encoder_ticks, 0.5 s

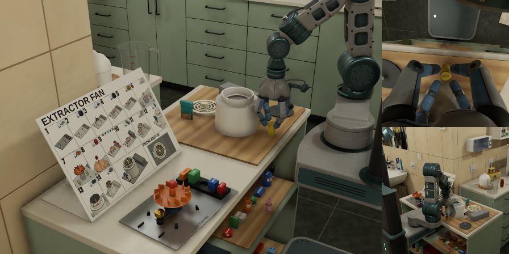R joints 79 -104 0 138 0 42 -24, 320 -54 63, 0 0 -100, 64 77 0, 35, tips 0 -27 158, 27 0 158, 0 27 158, -28 0 158. Torso joints 522. Base. Camera -175 1287 797, 46 -75 -47, -86 -51 -1
2947,860,2050,3622,2045,2522,1770,35,0,-27,158,27,0,158,0,27,158,-28,0,158,522,0,0,2048

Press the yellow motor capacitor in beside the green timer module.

2991,824,2090,3601,2045,2502,1763,35,0,-27,158,28,0,158,0,27,158,-27,0,158,522,0,0,2048
